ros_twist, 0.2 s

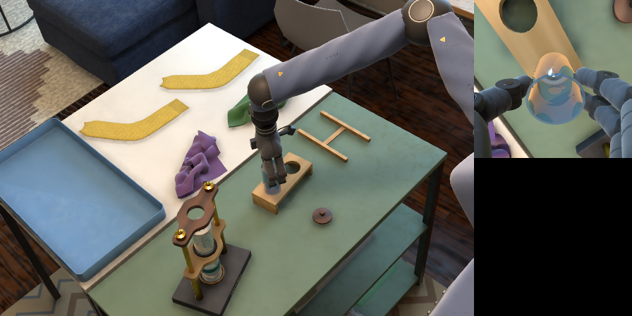R 845 -50 129, 0 0 -100, -95 30 0, 48, tips 0 -35 176, 15 35 178, -15 36 178. Camera -234 614 1576, 60 -31 -73, -56 -82 -11

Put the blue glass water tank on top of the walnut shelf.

twist: {linear: {x: 0.000, y: -0.001, z: 0.003}, angular: {x: 0.00, y: 0.00, z: 0.00}}
gripper: {position: 0.033}
thumb: {thumb_x: 0.000, thumb_y: 0.008, thumb_z: 0.000}
index: {index_x: 0.000, index_y: -0.013, index_z: -0.001}
middle: {middle_x: 0.000, middle_y: -0.012, middle_z: -0.001}
